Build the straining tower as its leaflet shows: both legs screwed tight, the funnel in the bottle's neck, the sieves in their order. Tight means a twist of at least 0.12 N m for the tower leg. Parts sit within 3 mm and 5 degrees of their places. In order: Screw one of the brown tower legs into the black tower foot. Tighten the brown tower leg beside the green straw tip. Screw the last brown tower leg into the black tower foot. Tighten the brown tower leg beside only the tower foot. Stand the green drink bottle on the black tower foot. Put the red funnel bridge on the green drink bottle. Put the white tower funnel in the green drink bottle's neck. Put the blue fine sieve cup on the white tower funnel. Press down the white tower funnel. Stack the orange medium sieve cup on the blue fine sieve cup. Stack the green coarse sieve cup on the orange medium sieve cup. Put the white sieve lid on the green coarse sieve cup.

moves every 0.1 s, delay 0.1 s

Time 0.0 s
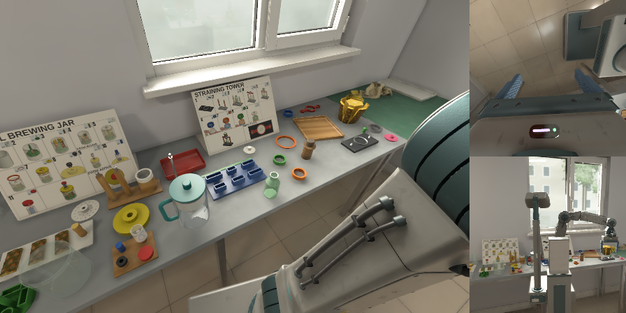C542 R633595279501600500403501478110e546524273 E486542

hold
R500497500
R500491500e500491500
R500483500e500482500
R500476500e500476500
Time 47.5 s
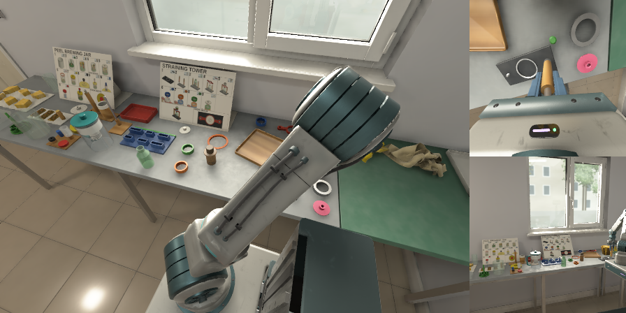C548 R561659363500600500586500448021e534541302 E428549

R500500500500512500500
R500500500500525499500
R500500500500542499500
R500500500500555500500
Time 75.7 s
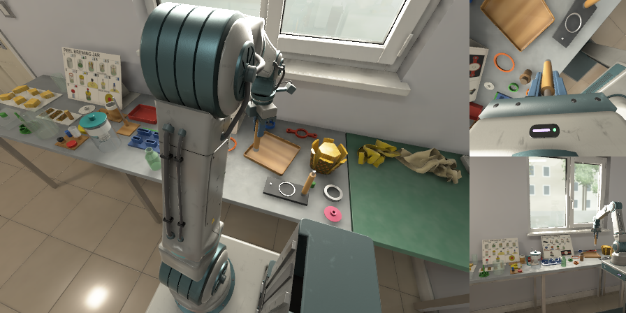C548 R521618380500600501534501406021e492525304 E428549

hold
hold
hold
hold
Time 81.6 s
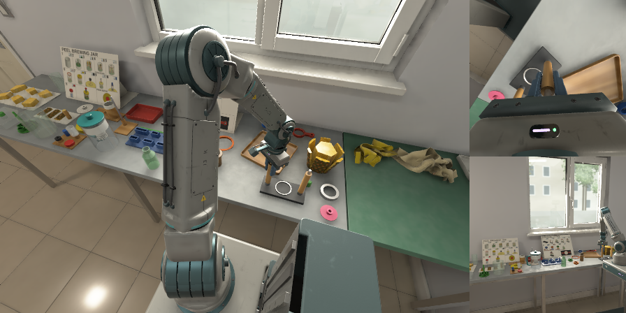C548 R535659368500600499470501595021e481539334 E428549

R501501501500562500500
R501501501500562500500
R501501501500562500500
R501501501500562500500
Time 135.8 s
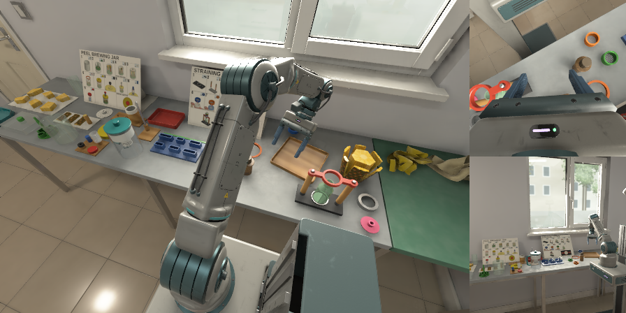C548 R545636374462582458427501568086e508554345 E428549

B572500501
B570500501
B566500501
B561500501
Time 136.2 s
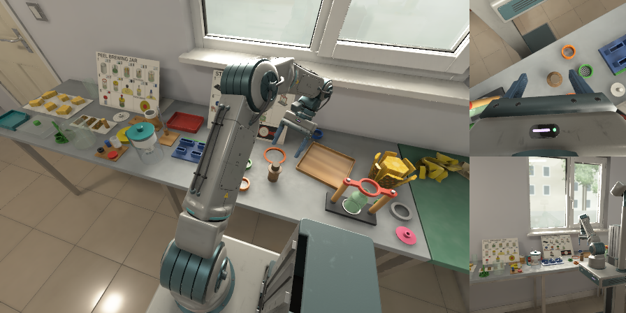C548 R545636374462582458427501568086e508554345 E428549

B553500501
B545500501
B535500500
B525500500
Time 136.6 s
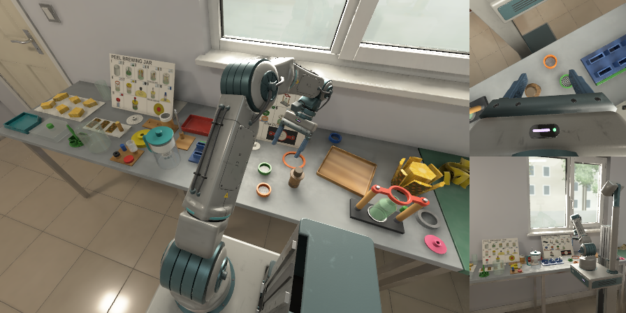C548 R545636374462582458427501568086e510554344 E428549

B514500500
hold
hold
hold
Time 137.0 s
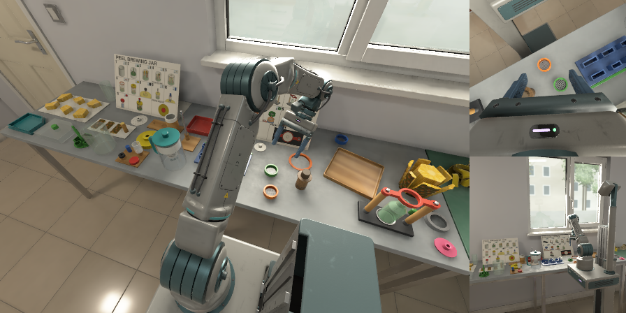C548 R545636374462582458427501568086e508554345 E428549

hold
hold
R490500505500492500492 B500500500
R479499511500482500500
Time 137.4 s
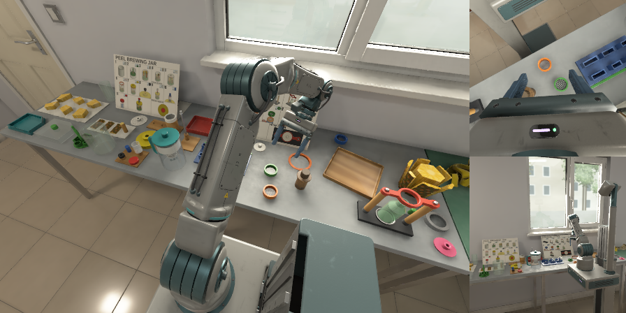C548 R544636375463582457425501566084e507554345 E428549

R464498522500469500500
R456497529500461500500
R449497533500455500500
R445497533500453500500
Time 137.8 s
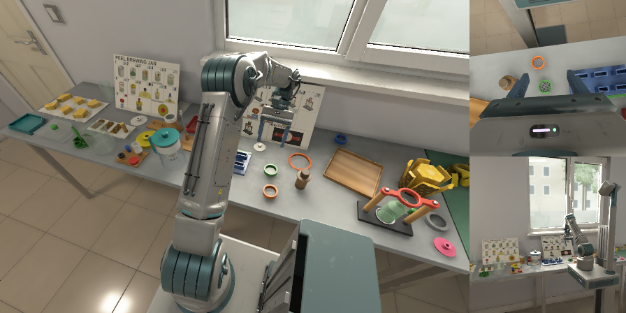C549 R528635385489582444402501521078e493553348 E428549

R444497534500453500500
R444497536501453500500
R445498539501453500500
R445499541500453500500
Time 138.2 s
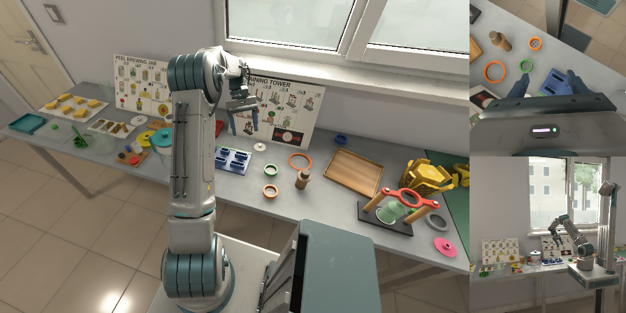C548 R506634400526583450410501455078e476553350 E428549

R444500543500453499500
R443500544500453500500
R443497542501453500500
R443496541501453500500
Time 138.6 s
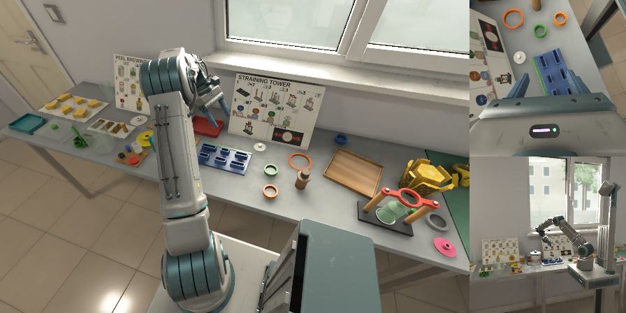C548 R484633419552582476457501410078e462556350 E428549

R442495541501453500500
R440496542500453500500
R439497543500452500500
R438498543500452501500
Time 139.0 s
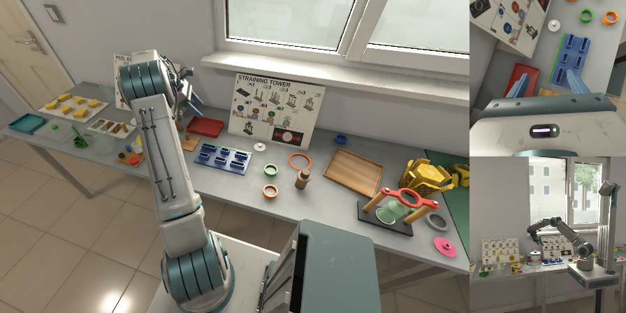C548 R459632436555582513523500403078e452558348 E428549

R437496542501453501500
R438496540501453501500
R437503538501454501500
R440513536501458501500
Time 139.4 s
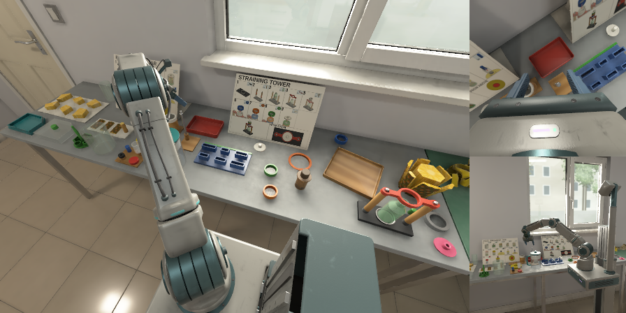C548 R433631453535583544578500437078e449561350 E428549

R453529528501468501500
R470539519501479500500
R487536510500489501500
R496525506500495501500
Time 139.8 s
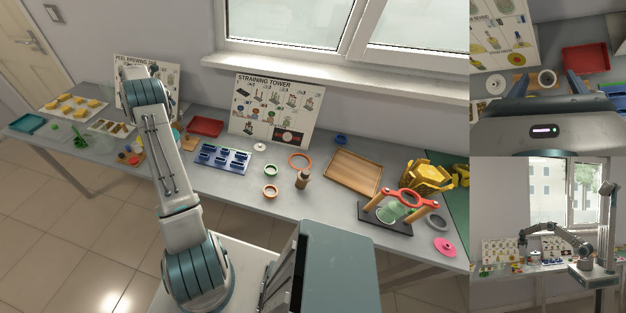C548 R418644461519583553594500467078e447570355 E428549

R501513503
R502507500
hold
hold
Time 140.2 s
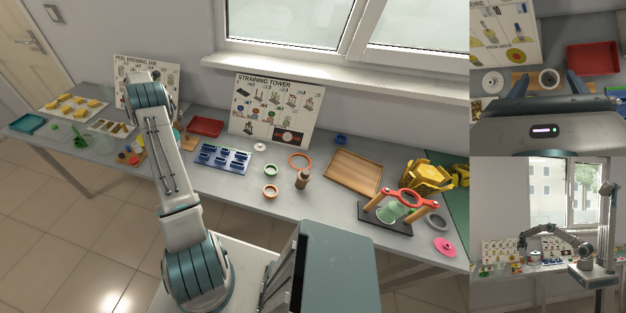C548 R418648462517583554595501468078e447572356 E428549

hold
hold
R500500500
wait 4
R499500501
hold
hold
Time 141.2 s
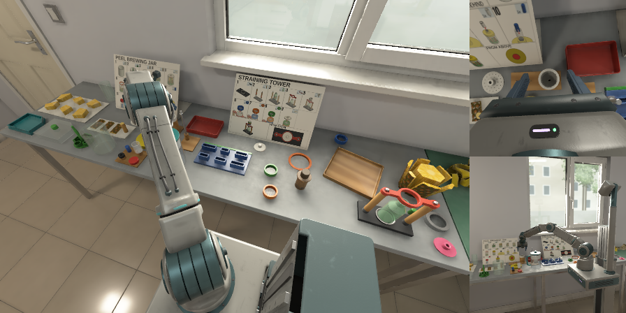C548 R418648462517583554595501468078e447572356 E428549

hold
R500512500
R500525501
R501535502
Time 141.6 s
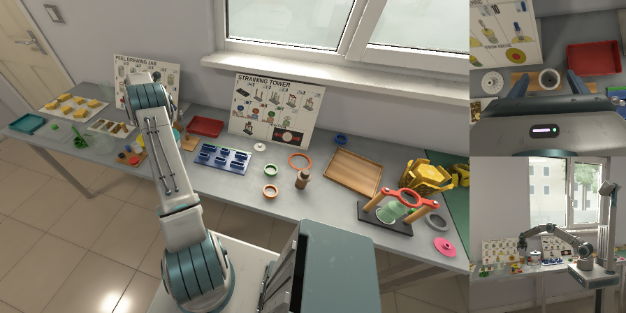C548 R418652463517583554595501468078e446574357 E428549

R501534502
R501527501
R500519500
R500509500
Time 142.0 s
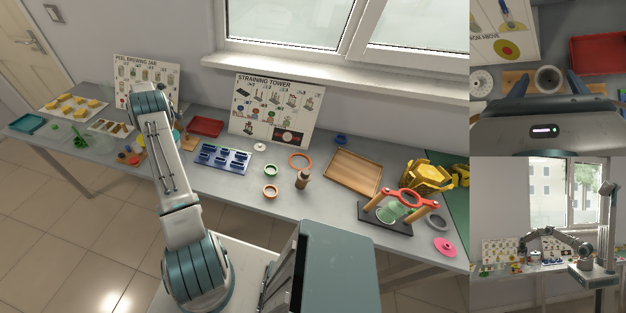C548 R418664463517583554595501468078e445580359 E428549

hold
hold
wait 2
R500500499500500500460
R500500499500500500460
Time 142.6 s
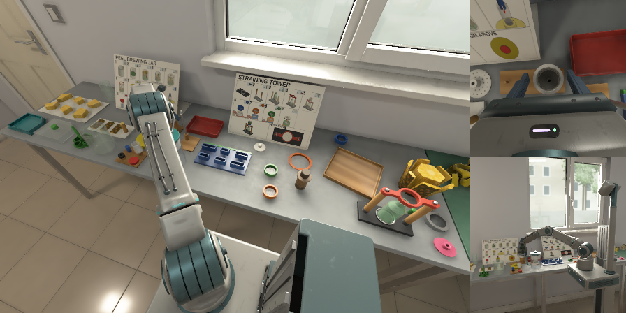C548 R418664463517583554595501468078e445580359 E428549

R500500500500500500460
R500500500500500500490
R500498500500500500490
R500487500500500500490e505494499
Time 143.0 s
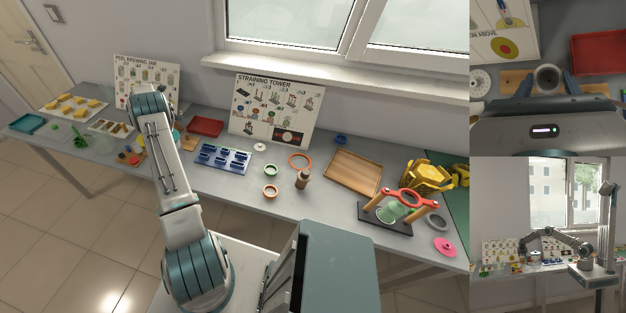C548 R418664463517583554595501468059e445580359 E428549

R500475500e507488497
R500463500e507483495
R500460500e506483494
R500466500
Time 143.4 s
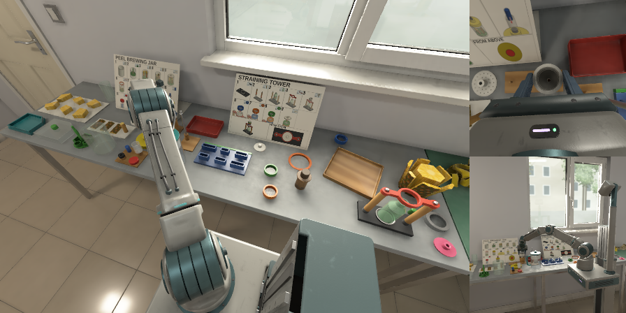C548 R418656463517582554595501468059e447576358 E428549

R500478500
R500489500
hold
hold
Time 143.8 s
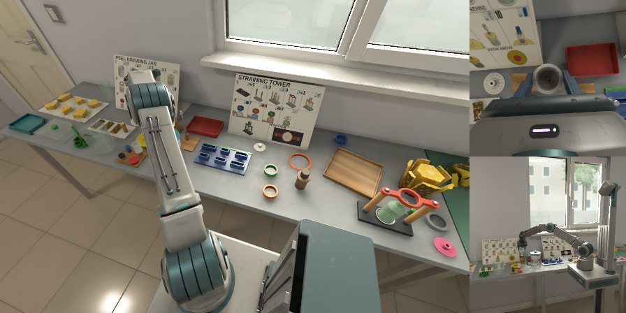C548 R418646463517583554595501468059e448572357 E428549

hold
hold
R507488498500502500500
R515474495500505500500
R524457491501508500500
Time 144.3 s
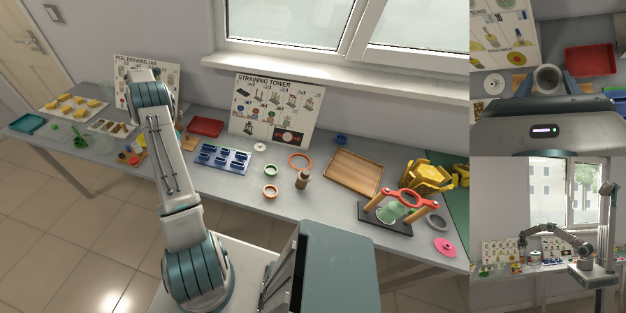C549 R421641462519582553594501465059e449569355 E428549

R531450488500509500500
R537446487500511500500
R543450485499513500500
R550466482499515500500
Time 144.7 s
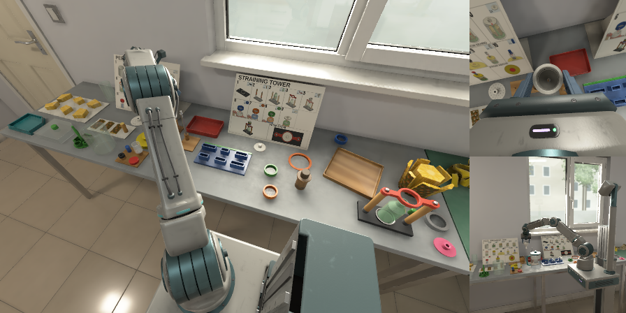C548 R433623458525582551589502454059e454559350 E428549

R557484480500517500500
R561505479500519500500
R562519479500519499500
R561528480499518499500
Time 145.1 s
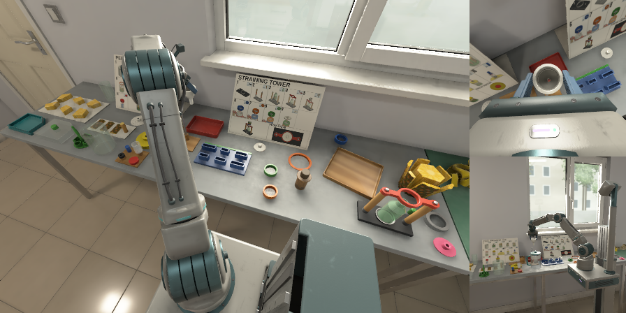C548 R459620449538582542573502431059e462548343 E428549

R561529481499518500500
R560530480500518500500
R559531480500518500500e515501504
R554528481500517500500
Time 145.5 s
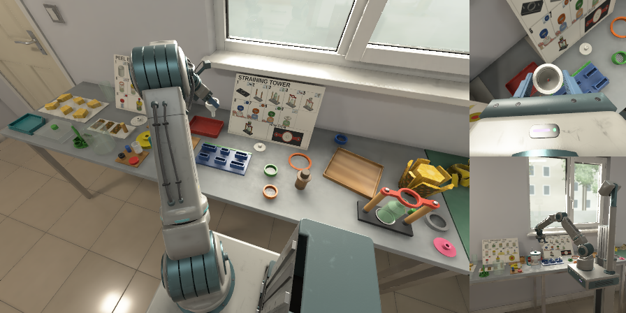C548 R484632440547582531553502415059e467547342 E428549

R547524483500515500500
R534517486500511500500
R522511490499507500500
R511504495
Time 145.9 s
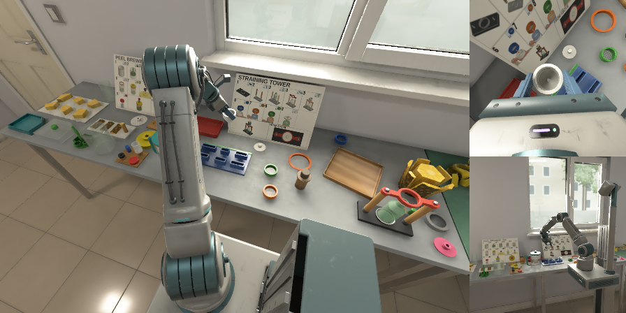C548 R499640434552583523538501408059e471548344 E428549

hold
R500500500
hold
hold
B498500500
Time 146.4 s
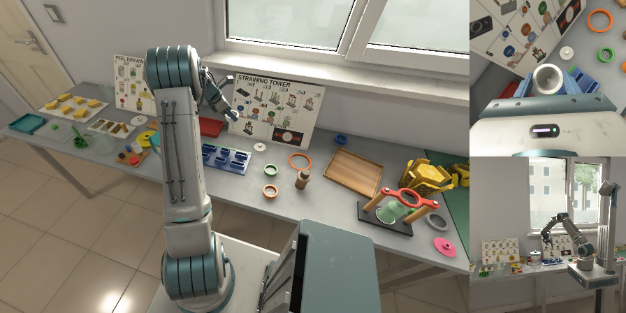C548 R500640434552583522538501407059e471548344 E428549

B490500500
B479500500
B467500500
B457500500
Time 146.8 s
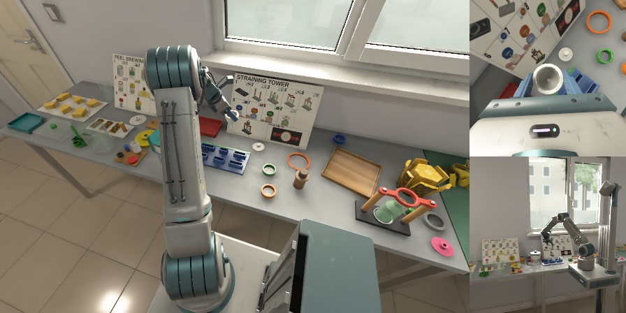C549 R500640434552583522538501407059e474548344 E429549

B448500501
B440500501
B434500501
B430500501
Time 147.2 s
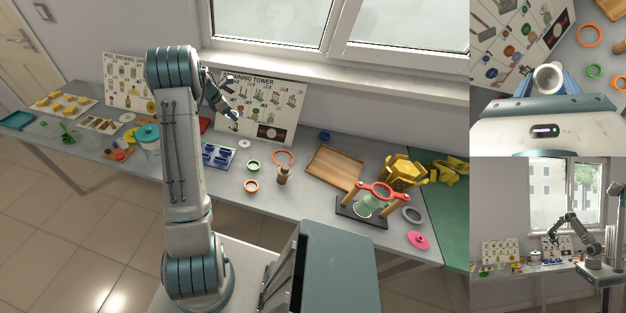C548 R500640434552583522538501407059e475548343 E428549

B428500501
B428500501
B431500501
B435500501
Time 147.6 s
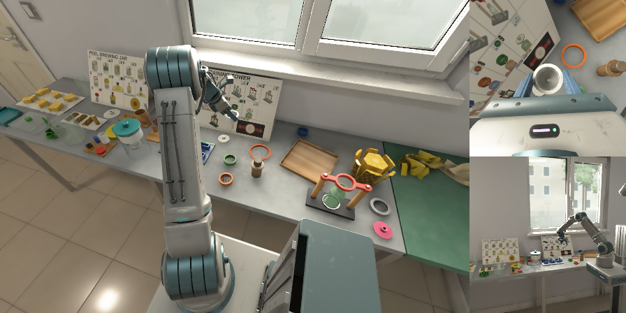C548 R500640434552583522538501407059e475548343 E428549

B440500501
B447500501
B456500500
B467500500
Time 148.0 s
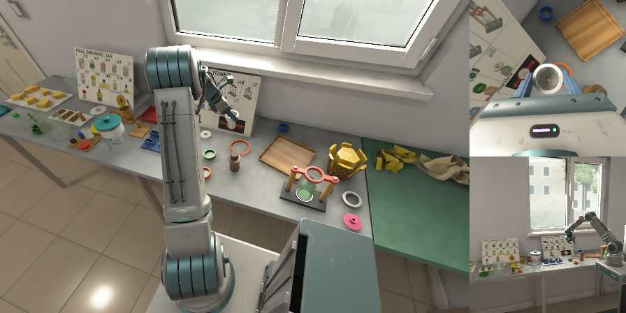C548 R500640434552583522538501407059e473548344 E428549

B478500500
B489500500
hold
hold
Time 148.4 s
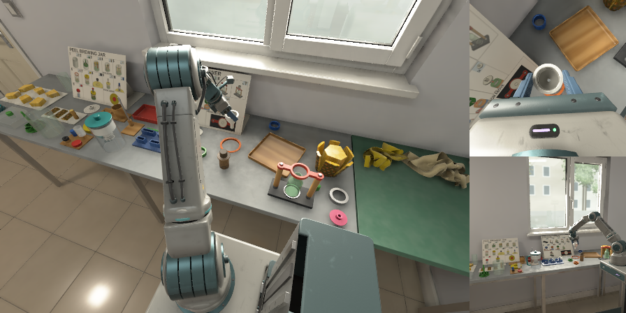C548 R500640434552583522538501407059e471548344 E428549

hold
hold
R510497488500506500500
R520493475500512500500
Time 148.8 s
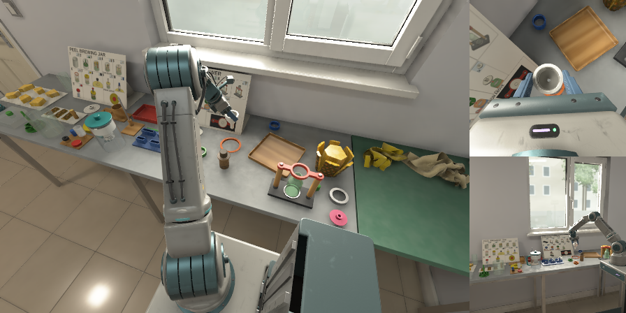C548 R500640434552583522537501407059e472547344 E428549

R534488460500519500500
R543486451500524500500
R547485445499527500500
R546483443499528500500
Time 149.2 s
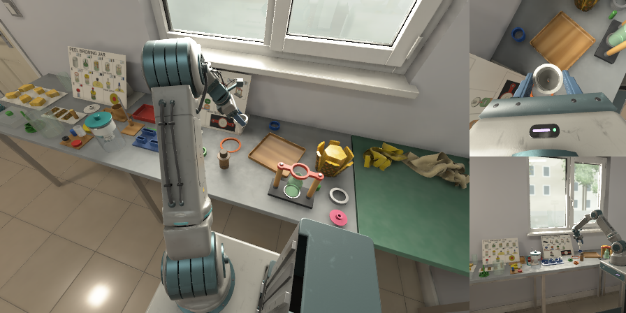C548 R514636417556583507510502401059e475540336 E428549

R546482443500528500500
R547483442500528500500
R546485443499528500500
R544486445499528500500
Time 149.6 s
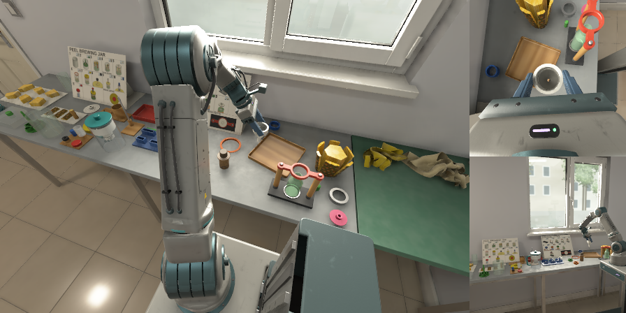C548 R533629393554583485471502404059e481535328 E428549

R543485446499528500500
R543485446499527500500
R540487449500525500500
R536492455500523499500
